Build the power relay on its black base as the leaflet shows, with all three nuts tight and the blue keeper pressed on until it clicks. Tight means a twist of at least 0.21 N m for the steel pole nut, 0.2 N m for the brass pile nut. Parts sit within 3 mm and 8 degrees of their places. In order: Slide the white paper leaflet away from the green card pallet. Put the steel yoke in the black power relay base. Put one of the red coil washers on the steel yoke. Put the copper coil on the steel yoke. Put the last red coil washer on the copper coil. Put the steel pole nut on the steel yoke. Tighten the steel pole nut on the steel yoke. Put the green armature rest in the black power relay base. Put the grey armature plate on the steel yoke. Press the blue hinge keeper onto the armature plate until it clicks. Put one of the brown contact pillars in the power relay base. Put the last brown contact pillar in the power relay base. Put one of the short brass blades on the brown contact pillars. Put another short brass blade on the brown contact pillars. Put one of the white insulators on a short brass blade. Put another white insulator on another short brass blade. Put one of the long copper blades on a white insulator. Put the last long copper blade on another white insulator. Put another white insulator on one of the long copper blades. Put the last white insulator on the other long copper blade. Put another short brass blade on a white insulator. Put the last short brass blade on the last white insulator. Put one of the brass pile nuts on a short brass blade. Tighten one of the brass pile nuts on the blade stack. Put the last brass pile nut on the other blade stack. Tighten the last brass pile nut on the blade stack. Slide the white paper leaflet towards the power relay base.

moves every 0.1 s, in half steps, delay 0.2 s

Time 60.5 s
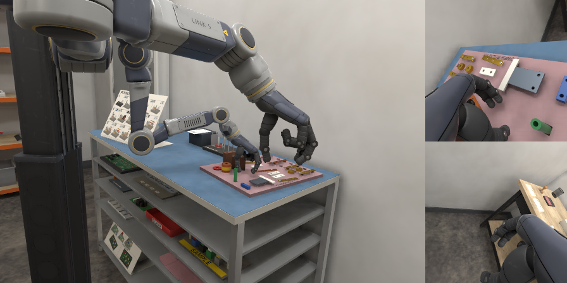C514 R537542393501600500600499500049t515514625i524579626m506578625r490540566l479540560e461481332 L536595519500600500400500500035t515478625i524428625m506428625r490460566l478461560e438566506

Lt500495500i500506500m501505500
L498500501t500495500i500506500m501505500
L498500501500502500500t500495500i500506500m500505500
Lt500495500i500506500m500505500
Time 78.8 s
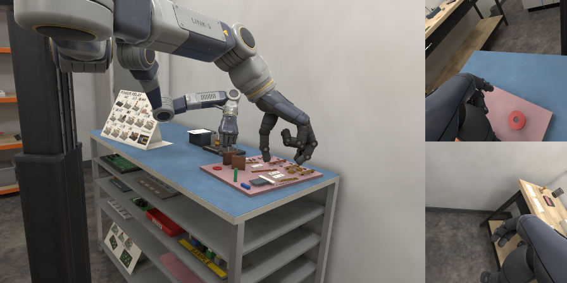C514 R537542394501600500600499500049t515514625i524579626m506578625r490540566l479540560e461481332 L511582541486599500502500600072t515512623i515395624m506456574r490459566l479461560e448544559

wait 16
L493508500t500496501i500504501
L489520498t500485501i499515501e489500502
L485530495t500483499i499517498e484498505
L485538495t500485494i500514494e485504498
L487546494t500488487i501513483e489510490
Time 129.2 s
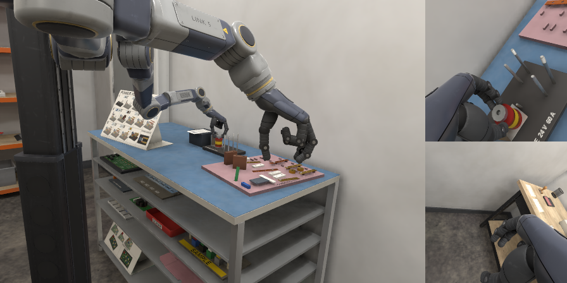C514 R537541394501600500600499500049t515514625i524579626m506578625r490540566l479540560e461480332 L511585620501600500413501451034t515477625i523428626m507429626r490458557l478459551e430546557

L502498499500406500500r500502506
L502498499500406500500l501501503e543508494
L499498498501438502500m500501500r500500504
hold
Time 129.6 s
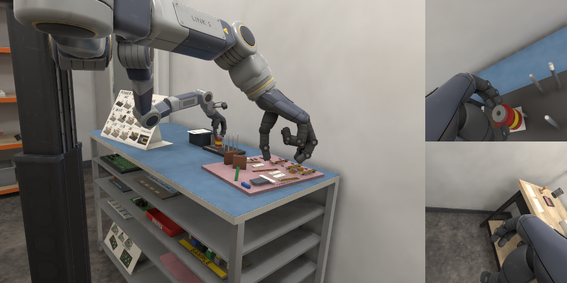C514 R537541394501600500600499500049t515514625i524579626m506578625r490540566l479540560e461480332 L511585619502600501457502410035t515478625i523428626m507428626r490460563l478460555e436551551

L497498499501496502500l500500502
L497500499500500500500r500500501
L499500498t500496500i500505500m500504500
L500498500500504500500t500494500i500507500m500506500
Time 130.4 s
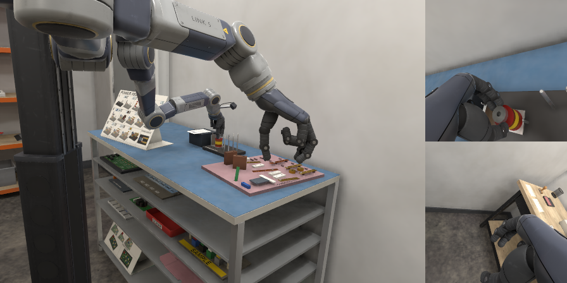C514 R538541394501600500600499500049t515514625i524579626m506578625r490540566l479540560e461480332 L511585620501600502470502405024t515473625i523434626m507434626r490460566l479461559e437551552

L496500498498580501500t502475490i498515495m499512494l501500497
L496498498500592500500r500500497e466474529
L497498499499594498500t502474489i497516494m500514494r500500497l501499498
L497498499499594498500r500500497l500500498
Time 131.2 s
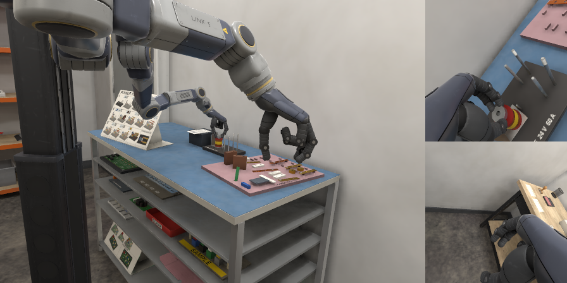C514 R537541394501600500600499500049t515514625i524579626m506578625r490540566l479540560e461480332 L511585620501600500400501491018t516468623i524436625m505436625r490460560l479461555e434538565

L499496498501522497500t501482493i498511496l500499498
Lt500486496i498508498m501506498l500499498
L497496499500500500500t500488496i499507498m500505498r499499499
Lt500487496m500506498l500499499
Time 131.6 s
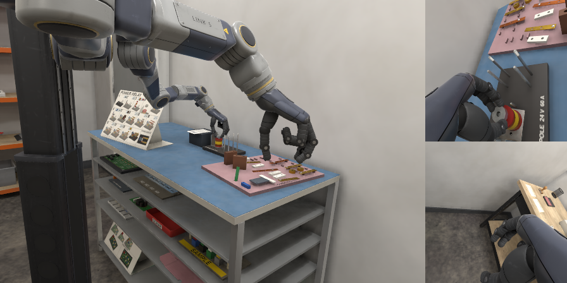C514 R538541394501600499600499500049t515514625i524579626m506578625r490540566l479540560e461480332 L511585620502600499403502526018t515470623i524437625m506436625r491459557l479459552e440532569

Lr499498499
Lt500486496i498509497
Lt500485495m501508497
Lt500484495i498510497
L499496498
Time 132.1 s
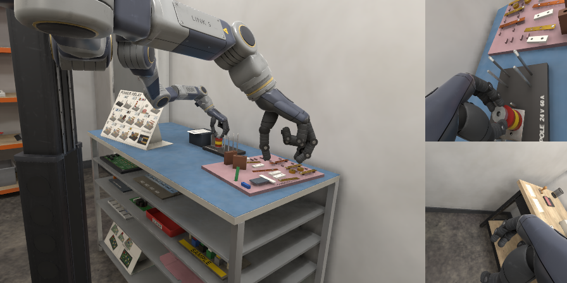C514 R537541394501600499600499500049t515514625i524579626m506578625r490540566l479540560e461480332 L511585620502600499403502526019t515470624i524436625m506435625r490458556l478458551e440531569

Lt500483495m500508497
hold
hold
L498496497500496500500t500490497i498506498m500505498
L498498497500484500500t500498500i500501500m500501500
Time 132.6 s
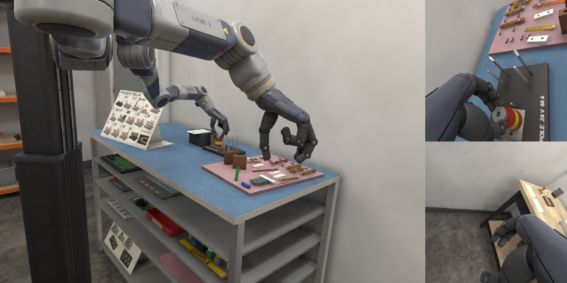C514 R537541394501600499600499500049t515514625i524579626m506578625r490540566l479540560e461480332 L511585620501600499403502525019t515470624i524436625m506435625r490457556l478458551e440531569

L498498497501450502500t500501500i500499500m500499500
L496498498501418502500t501502500i500497500m500497500e443558456
L497498495502408499500t501503500i500496500m500496500
L500498496501408497500t501505500i500495500m500495500r500501501l500501501
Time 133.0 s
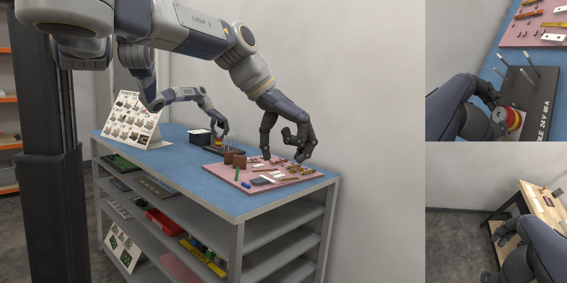C514 R537541394501600500600499500049t515514625i524579626m506578625r490540566l479540560e461480332 L511585620501600500402501481024t515472624i525434625m506433625r490457556l478458551e433539564

L501498497499410498500i499495500m500496500r501503503
L501500497500410500500t500504500i499497500m500498500r500502506l501502505
L502500499500408500500r500501504l501501503
L502498499500404500500r500500503l501501506e544508491
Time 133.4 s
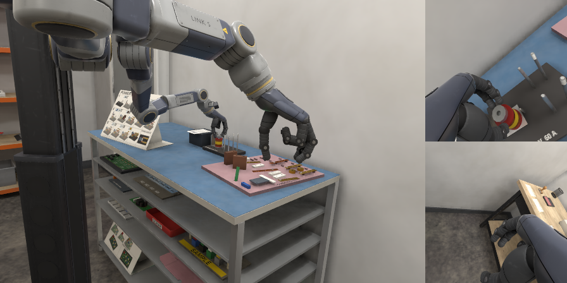C514 R537541394501600499600499500049t515514625i524579626m506578625r490540566l479540560e461480332 L511585619501600501430502428033t515476624i524429625m506429625r490460559l478459552e431549554

L500498500501426502500r500500502l500501504
L497498499501466502500r500500502l500501504
L497500499r500500502l500500502
Lr500500502
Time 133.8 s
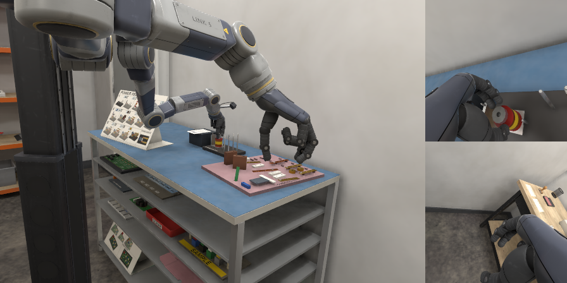C514 R538541394500600500600500500049t515514625i524579626m506578625r490540566l479540560e461480332 L512585619501600502475502403034t515478624i524429625m506429625r490460563l478461559e437550553

Lr500500502
Lr500500502
hold
L499502498
hold
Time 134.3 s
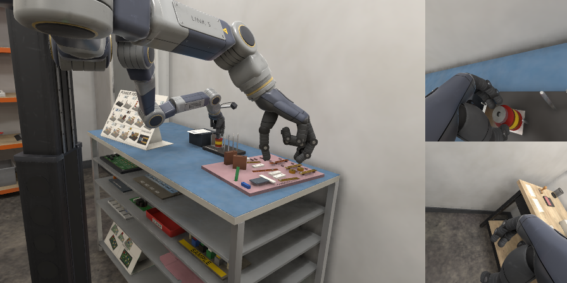C514 R537541394501600500600499500049t515514625i524579626m506578625r490540566l479540560e461480332 L512585619501600502474502403034t515478624i524429625m506429625r490460566l478461559e438550553

hold
Li500501500m500501500
L497498499500504500500t500496500i500505500m500505500
L497498499500510500500
L497498499500516500500i500505500m500505500
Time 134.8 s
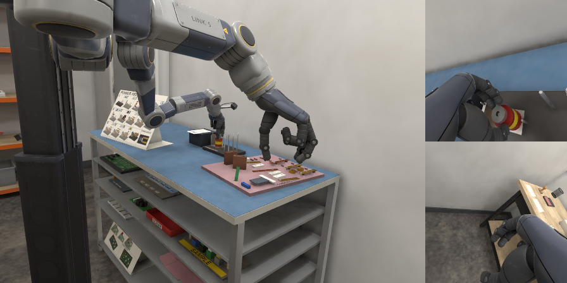C514 R537541394501600500600499500049t515514625i524579626m506578625r490540566l479540560e461480332 L512585619501600502474502404033t515477624i524429625m506429625r490460566l478461559e437550553

L497500499500528500500t500497500i500505500m500505500
L496500498500556500500t500497500m500500499
L496498498500580500500m500499500e462486515
L496498498499590498500t500497501i500501500
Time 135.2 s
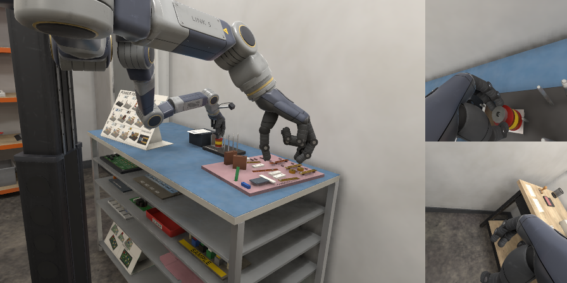C514 R537541394501600500600499500049t515514625i524579626m506578625r490540566l479540560e461480332 L512585620500600502456502410024t515473624i524435626m506434626r490460566l478461559e434550553

L496498500499592498500t501487496i498509497m500509497r500500499l501500499
L496498500499594498500t503472489i497517494m499517493r500500497l501500497
L497496502500594500500t504466483i497520492m499521491
L497496502500592500500t502470487i498517494m499517493r500500497
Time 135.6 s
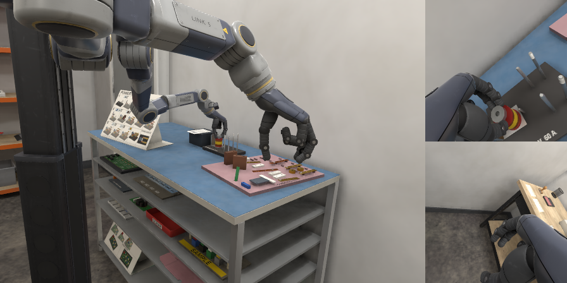C514 R537541394501600500600499500049t515514625i524579626m506578625r490540566l479540560e461480332 L511586619501600501409501458019t516469624i524436625m506434625r490460565l479461559e430543560

L498496504499586498500t500472488m500516494r500500497l500500498
L498494501499556498500t498475490i497516495m500514495l500500498
L500494500t497478492i497513496m500512496r500500497l500500498
Lt496483494i498510497m500510496r500500497l500499498
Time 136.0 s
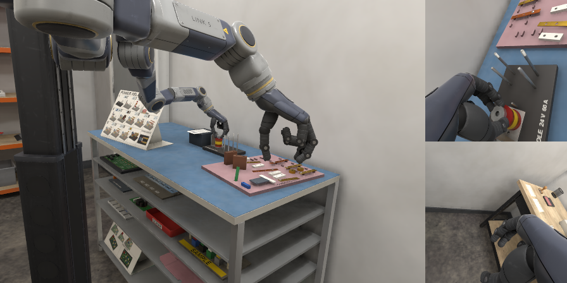C514 R537541394501600500600499500049t515514625i524579626m506578625r490540566l479540560e461480332 L511586620501600500402501522017t519468624i525438625m506436625r490460561l479460556e439532569

Lt494488496i499508497m500507497l500499498
Lt495492497i499505498m500505498
L498496501500496500500t499497499i499502499m500502499r500500501l500501500
L497496499500486500500t502499500i499499500m499500500l500501501
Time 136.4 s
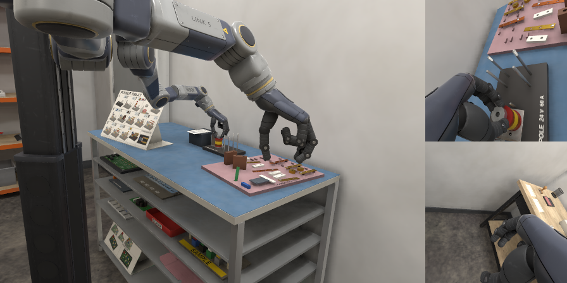C514 R537541394501600500600499500049t515514625i524579626m506578625r490540566l479540560e461480332 L511585620501600499403501526018t517470624i524438625m506436625r490460558l479460553e440531570

L497498499500454500500t502501500i500498500m500498500
L499500498500420500500t502502500i500496500m500497500
L500498496500408500500t501503500i500496500m500496500
L500496496502408499500t499506500i499493500m500494500r500500502l500500502e483554447
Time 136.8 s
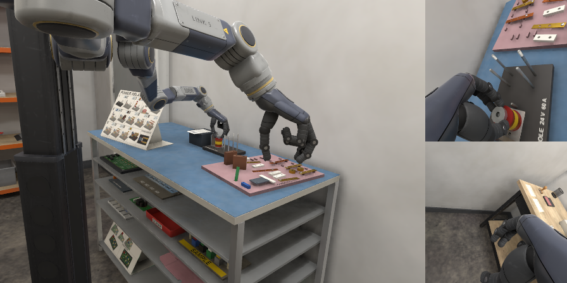C514 R538541394501600499600499500049t515514625i524579626m506578625r490540566l479540560e461480332 L511586620501600500400501501022t518472624i524435625m505433626r490460560l478460554e433539564

L501498497500408500500t498505500m500497500r500499504l501501503
L502498499500410500500t497504500i500497500
L502500499500408500500t498501500m501500500r500499503l501501502
L499500498500404500500r500500502l500500502
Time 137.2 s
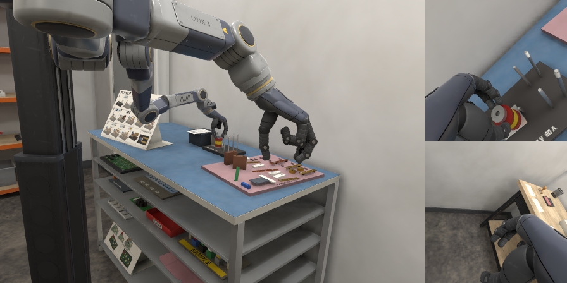C514 R537541394501600500600499500049t515514625i524579626m506578625r490540566l479540560e461480332 L511585619501600501429502430034t517477624i523428625m506429626r490460563l479461557e431549554

L499498498501424502500t499500500r500500502
L499498498501462502500
Lr500500501l500500501
hold
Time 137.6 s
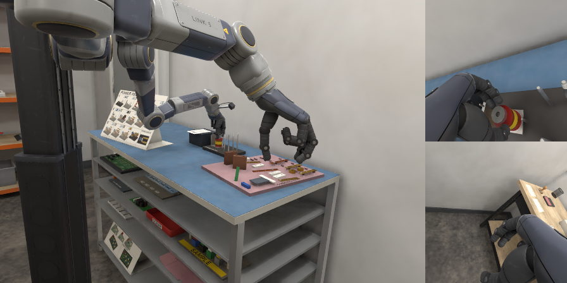C514 R538541394501600500600499500049t515514625i524579626m506578625r490540566l479540560e461480332 L512585619501600502473502404034t515478624i524429625m506429626r490460565l479461558e439551551

hold
L497500499500506500500t500496500i500505500m500505500
L497500499500510500500
L496500498498516501500t500496500i500505500m500506500e487496506
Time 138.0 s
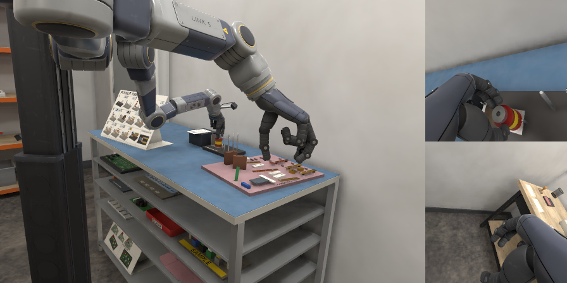C514 R537541394501600500600499500049t515514625i524579626m506578625r490540566l479540560e461480332 L512585619501600502474502403034t515478624i524429625m506429626r490460566l479461559e439551551

L496498498498528501500t500496500i500505500m500505500
L497498499500556500500m500501499
L497498499500580500500t500497500i500501500m500500499
L497498499499590498500t500495499i499504499m500505498
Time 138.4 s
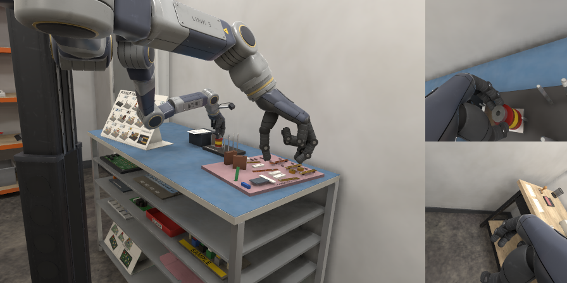C514 R537541394501600500600499500049t515514625i524579626m506578625r490540566l479540560e461480332 L511585620500600501449501414023t515472624i524434626m506434626r490460566l479461559e434550552

L497498499499594498500t502480494i498512496m499512496r500500498l500499498
L497498499499594498500t503468486i497518493m499519492r500500497l501500497
L496498500499594498500t503466484i497518493m499519491l501499497
L496498500499594498500t502468485i497517494m500518492r500500497l501499497
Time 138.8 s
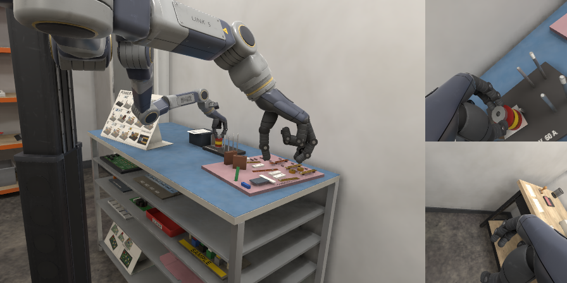C514 R537541394501600500600499500049t515514625i524579626m506578625r490540566l479540560e461480332 L511585620500600501409501459019t517470624i524437625m506435625r490460565l479461558e431544559

L497498499499588498500t501470487i498516495r500500497
L499496498499554498500t499473488i498515495m500517493l500500498
L499496498499518498500t498476491i498513496m499515495r499500497l500500498
Lt497481493i498509497m499512496l500500498
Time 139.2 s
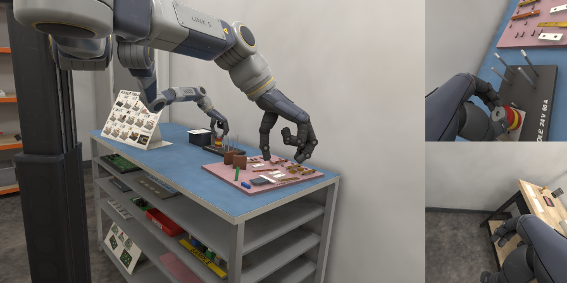C514 R537541394501600500600499500049t515514625i524579626m506578625r490540566l479540560e461480332 L511585620501600500403501523017t518469624i524437625m507436625r491460561l479460555e440532569

Lt497490497i499505499m499508498r500499497l500499498
Lt496494498i500503499m499506498r500499497l500499498
Lt497496499i500502500m499505498r500499498
L497496499t497496499m500505498r500499499l500499499
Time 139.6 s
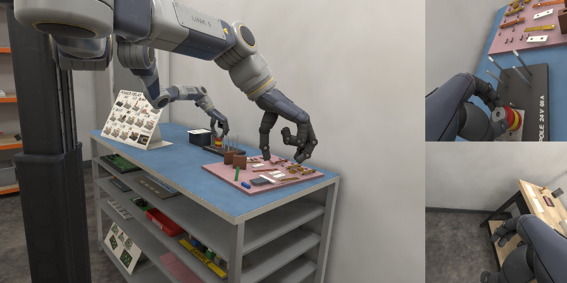C514 R537541394501600500600499500049t515514625i524579626m506578625r490540566l479540560e461480332 L511585620502600499403502526019t516470624i524437625m507436626r490459558l479460552e441532569

Lt498493498r500498500
Lt498491498i499503499m500506498
Lr499499499
Lm500507497
Lt499489497i500505499m500508497
L497496499502498499500t499495498i500502499m500504498
L497496499502492499500t500501500i499500500m499500500r501500500
L497498499501468502500t500502500i499498500m500498500e471520488
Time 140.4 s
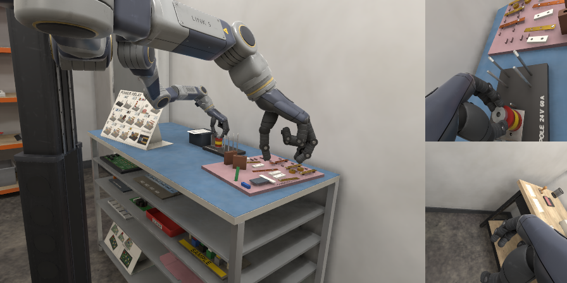C514 R537541394501600500600499500049t515514625i524579626m506578625r490540566l479540560e461480332 L511585620502600499403502525020t515471624i524437626m506435626r490457556l478458551e440532569

L496500498499432503500t500503500i500497500m500497500
L497500495500412500500t500504500i500496500m500496500
L500498496501406497500t500505500i500494499m500494499r500501502l500501501e480566439
L501496497499404498500m500496499r499501504l501503503
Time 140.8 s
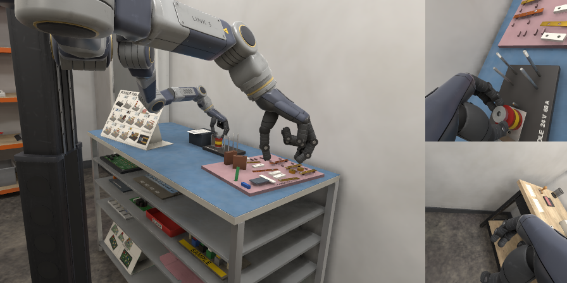C514 R537541394501600499600499500049t515514625i524579626m506578625r490540566l479540560e461480332 L511585620501600500402501481027t515474624i524432626m506432626r491457556l478458551e431541562

L501498497500404500500i500497500r500503505l500502505
L503500498501406502500r500501506
L501500497500404500500i500501500m500501500r500500504l500500502
L499500498500416500500r500499503l501500502
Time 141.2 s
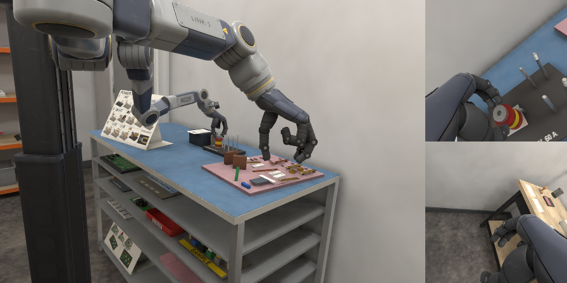C514 R537541394501600500600499500049t515514625i524579626m506578625r490540566l479540560e461480332 L511585620501600501439501421034t515477624i524428625m506428625r490460561l478461555e434551552

L499500498501454502500r500500502
L499500498r500500502l500500502
Ll500500502
Lr500500501
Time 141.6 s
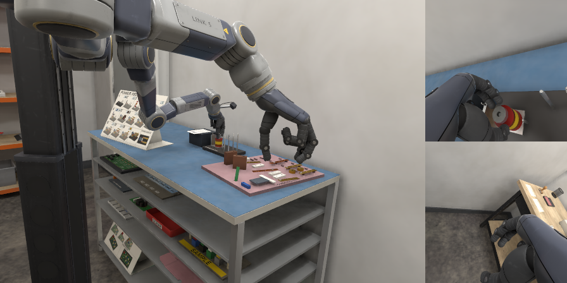C514 R538541394501600500600499500049t515514625i524579626m506578625r490540566l479540560e461480332 L511585620501600502474502403034t515477624i524429625m506429625r490459565l479461557e440551550

L499500498500500500500l500500502
Lt500499500i500502500m500502500
L499500498500504500500t500496500i500504500m500504500
L499500498500508500500m500504500
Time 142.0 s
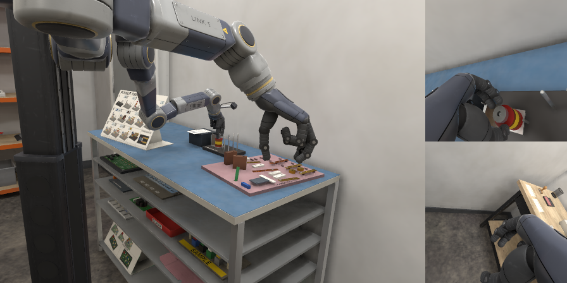C514 R537541394501600500600499500049t515514625i524579626m506578625r490540566l479540560e461480332 L511585620500600502474502403034t515477624i524429625m506429625r490459566l479461559e440551550

L497500499500514500500t500496500i500504500m500504500
L497500499500524500500t500497500i500504500m500504500
L497500499497550499500t500497500i500504500m500504500e471496507
L496500498497576499500t500497500m500499500
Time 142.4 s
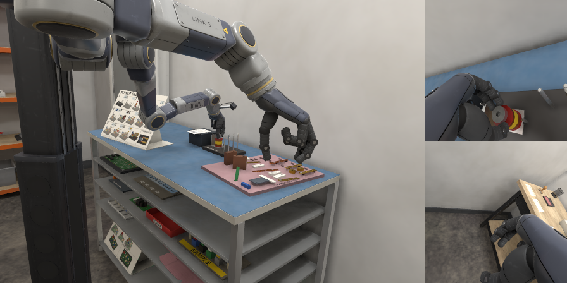C514 R537541394501600500600499500049t515514625i524579626m506578625r490540566l479540560e461480332 L512585619500600502466502406025t515473624i524434625m506433625r490459566l478461560e438552550

L494498499500590500500t500497499m500502499
L496498498500594500500t501481494i498511497m500510496r500500498l501500498
L496498500499594498500t503468486i497518493m499519492r500500497
L496498500499594498500t504465483i497520492m499521490l501500497
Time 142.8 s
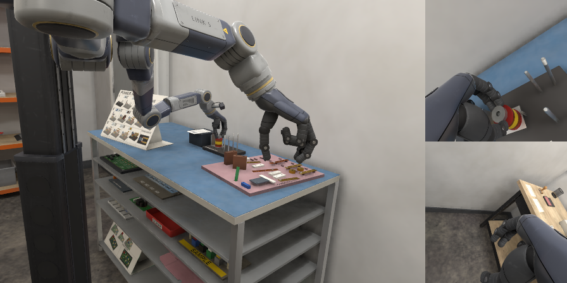C514 R537541394501600500600499500049t515514625i524579626m506578625r490540566l479540560e461480332 L511585620500600501420501440022t516471624i524435626m506433625r490459566l478461560e432548555

L496496500499594498500t503466484m499520491r500500497l501500497
L497496502499590498500t502467485i497518493r499500497
L498496501501562497500t500470487i497516494m501517492l500500498
Lt498473489i498515495m502514494r500500497l500500498
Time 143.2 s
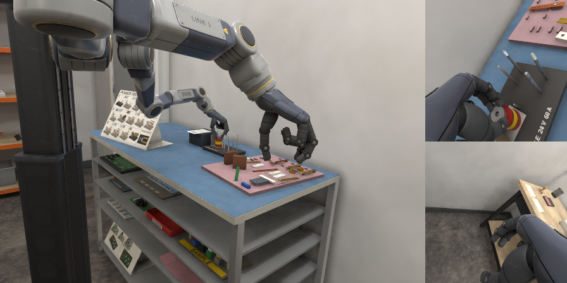C514 R537541394501600500600499500049t515514625i524579626m506578625r490540566l479540560e461480332 L511586620501600500400501507016t518468623i524437625m504436625r491459562l479461556e438536567

L497496499500504500500t497477491i499512496m502511495l500500498
L497496499t496481493i499510497m500510496r500499497l500499498
Lt496489497i498506499m500507498r500500498l500500498
L497496499500496500500t499495499i499502499m500503499r499500500l501500500
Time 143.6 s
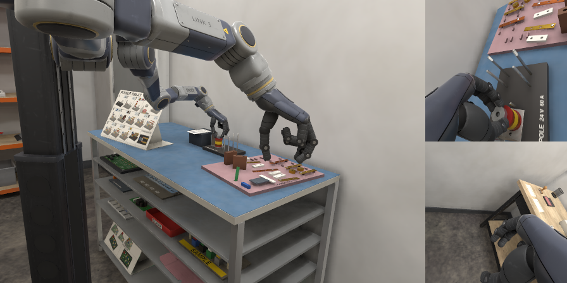C514 R537541394501600500600499500049t515514625i524579626m506578625r490540566l479540560e461480332 L511585620501600500403501526017t518468623i524437625m506435625r490460559l479461554e441533568

L498496501500488500500t501500500i500500499m500501500r500500502l500500501
L497500499500458500500t502501500i500498500m500499500l500500502e465530479
L497500499500424500500t501502499i500497500m500498499r500500501
L498498497500408500500t501503499i500497500m500497499
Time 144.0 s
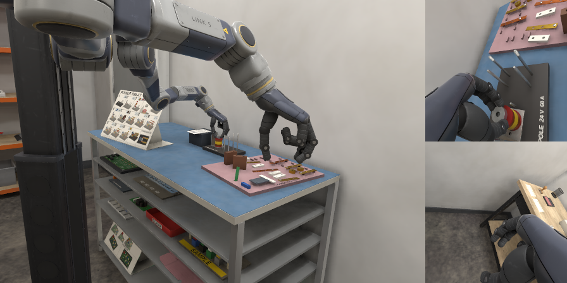C514 R538541394501600500600499500049t515514625i524579626m506578625r490540566l479540560e461480332 L511585620501600500402501517021t517471624i524436625m506434626r490459559l479460554e437536566

L498498497502404499500t499507500i500495500m500494499r500500502l500500502
L500498496502404499500t498506501i499495500m500495500r500500504
L502500496499406498500i499497500m500498500r500500504
L503500498500404500500r500500504l500500502
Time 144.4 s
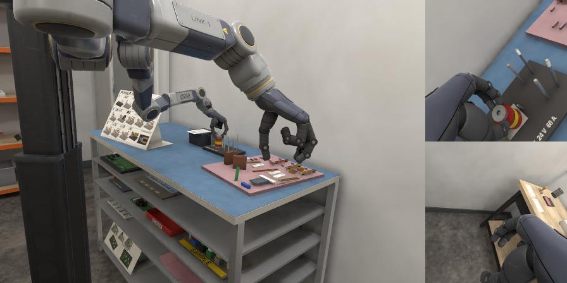C514 R537541394501600499600499500049t515514625i524579626m506578625r490540566l479540560e461480332 L511585620501600501418501442032t517476624i524430625m506428625r490459562l478461556e431548555

L501500497498402501500t499500500r500500502e543508489
L499498498500426500500r500500502
L498498501501468502500t499500500l501500502
L497500499
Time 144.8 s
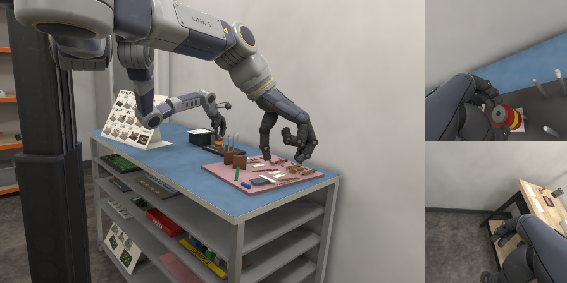C514 R538541394501600500600499500049t515514625i524579626m506578625r490540566l479540560e461480332 L511585619501600501467502406034t516478624i524429625m506429625r490460565l478461558e438551551

hold
L499500498500500500500
hold
Lt500495500i500504500m500504500
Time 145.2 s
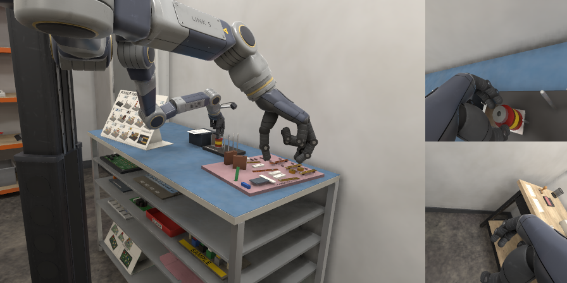C514 R537541394501600500600499500049t515514625i524579626m506578625r490540566l479540560e461480332 L511585620501600502474502403034t515478624i524429625m506429625r490460566l479461559e439551551

L496500498500504500500
L496498498500510500500i500504500m500504500
L497498499500518500500t500496500i500504500m500504500
L499500498500530500500t500496500i500504500m500504500
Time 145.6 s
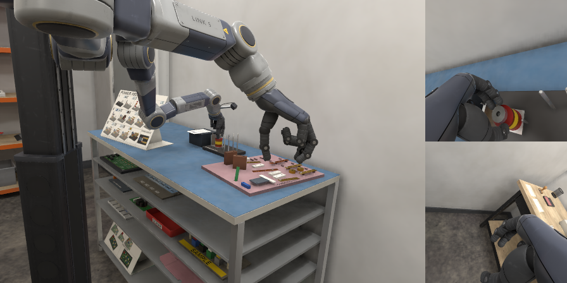C514 R538541394501600500600499500049t515514625i524579626m506578625r490540566l479540560e461480332 L511585619501600502472502404027t515474624i524432625m506432625r490460566l479461559e438551551

L499500498500558500500t499500500i500499500m500499500
L497500499500582500500t501488497i499505499m500505498r500500499l500500499e462486519
L496498500500592500500t502473489i498513495m500513494r500500497l500500497
L496498500499592498500t505462481i497520492m499519491
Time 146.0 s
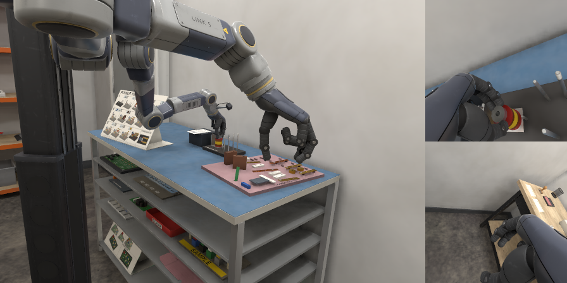C514 R537541394501600500600499500049t515514625i524579626m506578625r490540566l479540560e461480332 L511586619500600501434501425023t515471624i524434625m506433625r490460566l479461559e432550553

L497498499499592498500t504464482m499519491r500500497
L497496499499594498500t503464482i497520493m499520491r500500497l501499498
L498496501499594498500l501499498
L500494500500584500500t501466483m501519492r500500497l501499498
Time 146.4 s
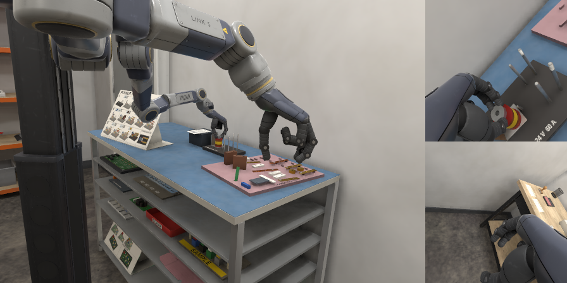C514 R537541394501600500600499500049t515514625i524579626m506578625r490540566l479540560e461480332 L511586620501600500401501486017t517467623i523435624m504435624r490460562l479460556e432541562

L500494500502550499500t500469486i498518494m502515494r500500497l500500498
L499494498501518497500t499473489i499515495m503513495l500500498
Lt498477491i499512496m502510496r500499497l500500498
Lt498482493i499510497m501509496l500499498
